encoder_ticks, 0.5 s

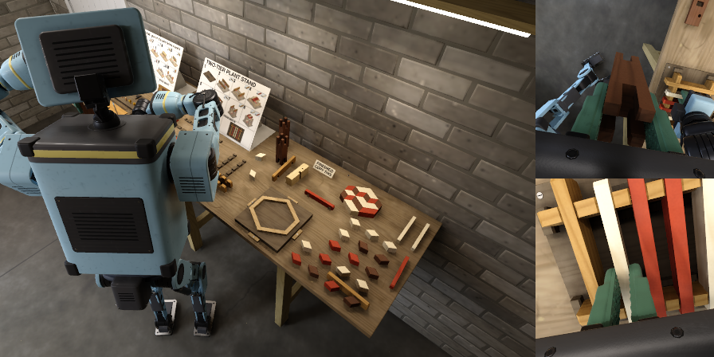R joints 105 1 -104 82 -99 80 -57, 470 44 41, 12 -9 -99, -64 -77 -1, 11. L joints 131 56 -87 119 -68 103 -65, 382 251 303, 0 0 -100, 76 -65 0, 36. Torso joints 469. Base. Camera -680 -474 1076, 67 1 -74, 2 -100 0
3242,2058,867,2980,924,2957,1402,11,3535,2684,1064,3397,1277,3218,1313,36,469,0,0,2048

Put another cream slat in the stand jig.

3240,2059,867,2980,926,2957,1401,26,3536,2684,1064,3398,1278,3219,1314,26,469,0,0,2048
